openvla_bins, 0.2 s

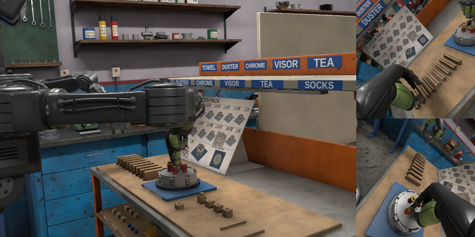R -11 134 1150, 5 99 13, -37 -10 92, 0, tips 14 36 124, 16 55 125, 7 43 69, -10 40 60, -21 39 55. L -232 45 1416, 4 99 12, -97 6 -25, 21, tips 15 -29 125, 24 -65 126, 6 -64 125, -10 -41 66, -21 -39 59. Base. Camera 398, -5 -99 -14

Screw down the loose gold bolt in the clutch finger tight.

128 128 128 129 185 136 0 128 128 128 128 128 128 128 128 127 128 128 127 128 128 127 128 128 128 128 128 128 56 128 128 128 128 128 128 128 128 128 128 128 128 128 128 128 128 128 128
